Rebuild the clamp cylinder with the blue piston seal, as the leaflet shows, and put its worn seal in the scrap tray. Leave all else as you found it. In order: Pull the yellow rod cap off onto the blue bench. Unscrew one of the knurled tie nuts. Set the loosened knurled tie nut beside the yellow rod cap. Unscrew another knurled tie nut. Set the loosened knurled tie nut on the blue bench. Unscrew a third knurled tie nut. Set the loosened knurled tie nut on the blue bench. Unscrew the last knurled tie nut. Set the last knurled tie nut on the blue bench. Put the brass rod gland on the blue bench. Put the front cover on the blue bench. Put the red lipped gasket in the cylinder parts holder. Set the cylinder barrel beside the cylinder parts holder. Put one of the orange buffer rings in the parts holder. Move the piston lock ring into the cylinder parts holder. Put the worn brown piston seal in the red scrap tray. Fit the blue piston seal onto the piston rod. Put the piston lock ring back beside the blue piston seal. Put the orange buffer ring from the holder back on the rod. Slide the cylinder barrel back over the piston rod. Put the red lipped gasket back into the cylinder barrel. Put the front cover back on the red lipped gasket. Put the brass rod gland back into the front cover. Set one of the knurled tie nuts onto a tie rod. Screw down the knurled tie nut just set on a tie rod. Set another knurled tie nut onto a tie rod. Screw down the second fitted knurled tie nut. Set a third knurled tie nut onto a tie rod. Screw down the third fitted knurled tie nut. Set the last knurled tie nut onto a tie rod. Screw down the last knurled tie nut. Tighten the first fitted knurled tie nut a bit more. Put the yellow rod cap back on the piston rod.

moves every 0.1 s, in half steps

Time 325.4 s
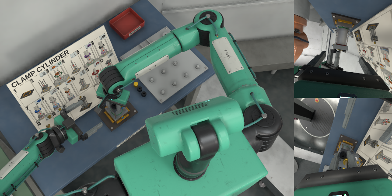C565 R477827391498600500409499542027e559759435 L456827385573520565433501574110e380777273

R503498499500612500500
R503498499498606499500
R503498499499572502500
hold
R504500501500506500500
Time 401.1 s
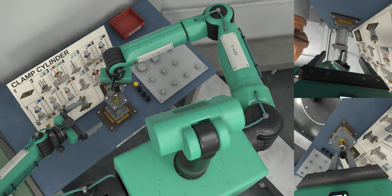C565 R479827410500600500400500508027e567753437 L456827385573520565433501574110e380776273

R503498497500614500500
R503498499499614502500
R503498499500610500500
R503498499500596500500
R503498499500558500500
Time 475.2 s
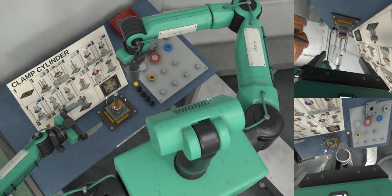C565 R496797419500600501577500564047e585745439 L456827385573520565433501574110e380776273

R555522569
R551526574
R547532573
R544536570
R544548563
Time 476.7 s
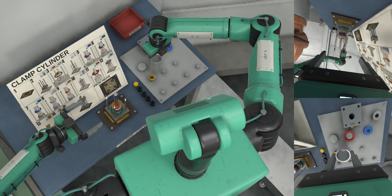C565 R518838452500600501577500564047e608762434 L456827385573520565433501574110e380776273

hold
hold
R501500498
R501504496
R502506494
R500508494
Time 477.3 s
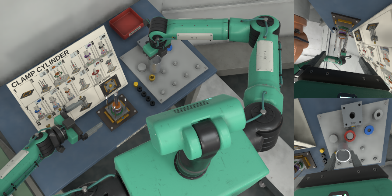C565 R518840451500600501577499564047e607763434 L456827385573520565433501574110e380776273

R499508496
R499508497
R499508497
R499508496
R501508496
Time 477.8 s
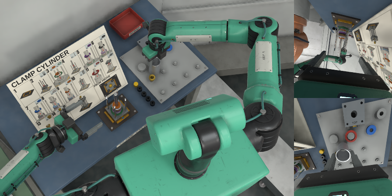C565 R517842451500600501577500563047e607764434 L456827385573520565433501574110e380776273

R501506498
hold
R501500498
R501500498
hold
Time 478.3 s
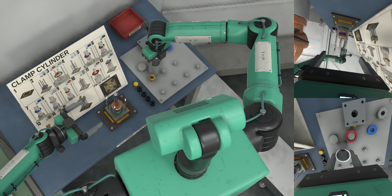C565 R517844451500600501577500564047e606765434 L456827385573520565433501574110e380776273

hold
R503500497
R501500496
R501500498
R500500500
hold
R501502498
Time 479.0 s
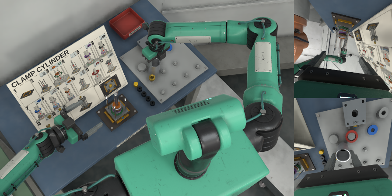C565 R517844451500600501577500564047e606765434 L456827385573520565433501574110e380776273

hold
R503498499
hold
hold
R501498498
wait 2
R501498498502500501514
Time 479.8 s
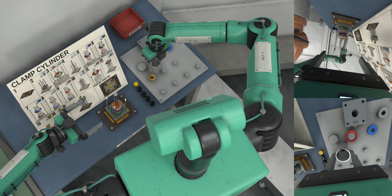C565 R517844451500600501577499564047e606765434 L456827385573520565433501574110e380776273

R501498498502500501513
hold
hold
hold
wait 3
R501488498
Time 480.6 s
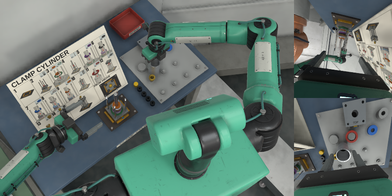C565 R517844451500600501577499564060e606765434 L456827385573520565433501574110e380776273

R500474500
R502456501
R503444499
R504442489503498505500
R504450476506492508492
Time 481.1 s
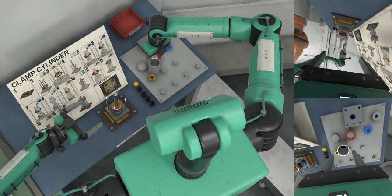C565 R517833450499600502577500564060e609761434 L456827385573520565433501574110e380776273

R503464472509486511500
R500478470511482517492
R498488468514480520500
R498492463514480520497
R497494459514480520500
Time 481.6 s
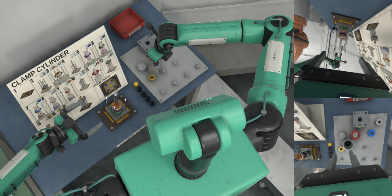C565 R517827442483598512566503575041e618760432 L456827385573520565433501574110e380776273

R498494457514478520500
R497494459516478520500
R495492460516480520500
R493492459514480520500
R490494461514478520500e523504487
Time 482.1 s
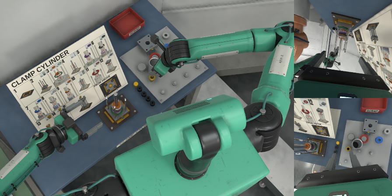C565 R515826432463591520550501587041e627762427 L456827385573520565433501574110e380776273

R485502457514478522500
R484506452512480521500
R481510445509480522500
R474514440508480526500
R471524437506480527500
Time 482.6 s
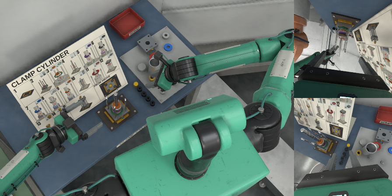C565 R510828419442579520532500595041e632768423 L456827385573520565433501574110e380776273

R467528434506480525500
R464528437506482525500e495550484
R464526439506482525500e495560477
R465526446506482525500e502572463
R467526453507482523500e507586448
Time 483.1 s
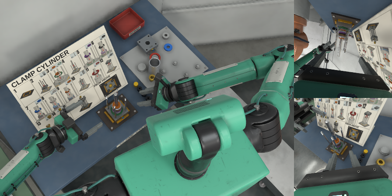C565 R500835403423562512515500599041e632783417 L456827385573520565433501574110e380776273

R463526471505490516500e489576458
R458526486502496507500e469560479
R461518497e465540492
R473512504e474526495
R489504502
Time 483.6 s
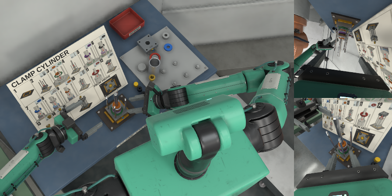C565 R490841399418556509510499599041e627797410 L456827385573520565433501574110e380776273

R498500499
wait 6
R501498498
hold
hold
hold
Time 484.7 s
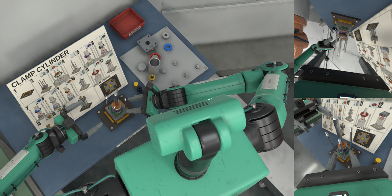C565 R490841399418556509510499599041e626798410 L456827385573520565433501574110e380776273

Re501510490
Re505528472
Re507544456
Re507548449
Re504548444
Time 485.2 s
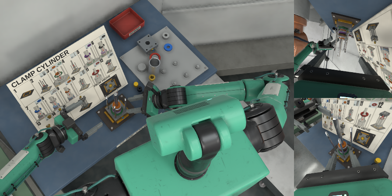C565 R490841399418557509510499599041e628806402 L456827385573520565433501574110e380776273

Re501550441
Re498550438
Re493550434
Re490550431
Re485552427
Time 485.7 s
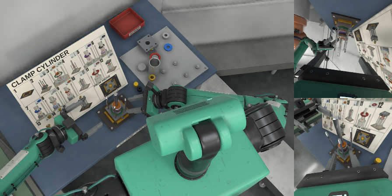C565 R490841399418557508510499600041e627819386 L456827385573520565433501574110e380776273

Re480548428
hold
hold
hold
R498500499
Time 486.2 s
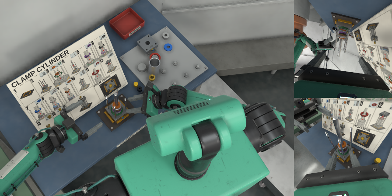C565 R490842399418557509510499599041e625825376 L456827385573520565433501574110e380776273

R494498498
R490498499
R487498500
R485498501
R483496501
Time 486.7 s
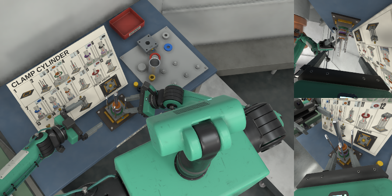C565 R486841400418556509510499599041e622826377 L456827385573520565433501574110e380776273

R480496502
R481498500
R484498499
R487496500
R492498499
